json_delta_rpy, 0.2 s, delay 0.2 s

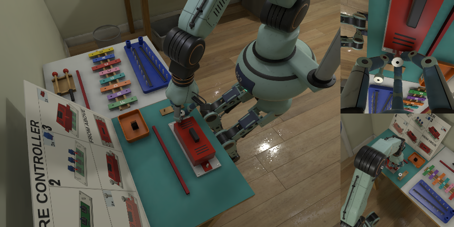R 411 179 867, 0 0 -100, 99 -15 0, 19, tips 0 -17 146, 17 7 146, -14 10 146. Camera 573 555 1420, -19 -56 -81, -94 33 -1

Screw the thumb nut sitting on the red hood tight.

{"arm": {"position": {"x": 0.0, "y": -0.7, "z": 0.0}, "rotation": {"roll": 0.0, "pitch": 0.2, "yaw": -0.8}, "grip": 0.02}}
